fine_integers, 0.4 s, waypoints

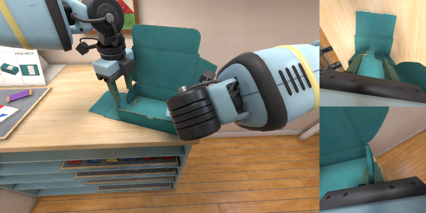R 499 -114 882, 66 -24 -71, -34 -94 0, 9. L 559 99 923, 0 0 -100, 89 -46 0, 58. Base. Head -3 46. Camera 231 -4 1184, 70 -4 -72, -5 -100 0
49908,-11407,88188,27470,-4810,11237,869,55949,9916,92284,26850,16292,25,5767,0,0,0,-508,8001

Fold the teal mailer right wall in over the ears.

50011,-11397,86969,27356,-4767,11348,783,55966,9914,91953,26866,16296,11,5790,-2,17,0,-503,7999
